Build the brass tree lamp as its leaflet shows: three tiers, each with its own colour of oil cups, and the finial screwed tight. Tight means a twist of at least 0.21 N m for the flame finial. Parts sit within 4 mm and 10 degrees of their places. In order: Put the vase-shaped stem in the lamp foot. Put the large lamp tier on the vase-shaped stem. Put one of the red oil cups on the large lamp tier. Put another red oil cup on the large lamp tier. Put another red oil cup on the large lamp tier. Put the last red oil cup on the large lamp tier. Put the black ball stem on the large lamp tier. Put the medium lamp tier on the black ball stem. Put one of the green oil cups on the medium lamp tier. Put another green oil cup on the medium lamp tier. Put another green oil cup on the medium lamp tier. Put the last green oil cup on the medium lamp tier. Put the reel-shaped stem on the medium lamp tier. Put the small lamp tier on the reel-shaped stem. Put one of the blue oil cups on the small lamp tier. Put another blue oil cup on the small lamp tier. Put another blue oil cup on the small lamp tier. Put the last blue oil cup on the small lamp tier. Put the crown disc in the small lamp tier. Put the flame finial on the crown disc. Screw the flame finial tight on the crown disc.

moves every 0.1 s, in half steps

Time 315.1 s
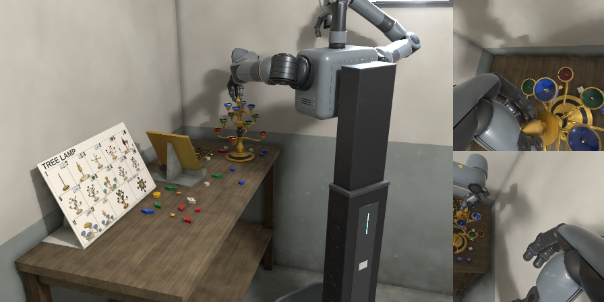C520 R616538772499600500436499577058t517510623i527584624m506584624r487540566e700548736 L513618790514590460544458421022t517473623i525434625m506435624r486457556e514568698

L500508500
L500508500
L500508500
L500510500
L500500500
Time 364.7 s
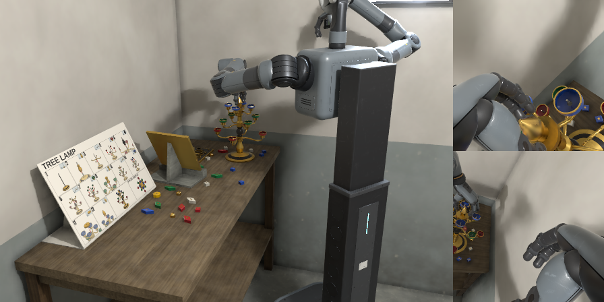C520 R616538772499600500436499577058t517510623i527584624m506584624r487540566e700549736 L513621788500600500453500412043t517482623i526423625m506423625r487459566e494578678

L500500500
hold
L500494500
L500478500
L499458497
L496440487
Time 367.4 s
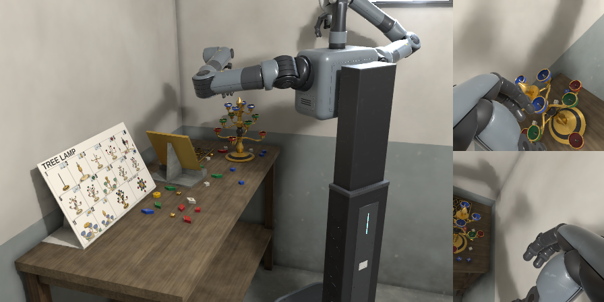C520 R616538772499600500436499577058t517510623i527584624m506584624r487540566e700549736 L498604753500600500453500412042t517482623i526424625m506424625r487460567e478571644

done
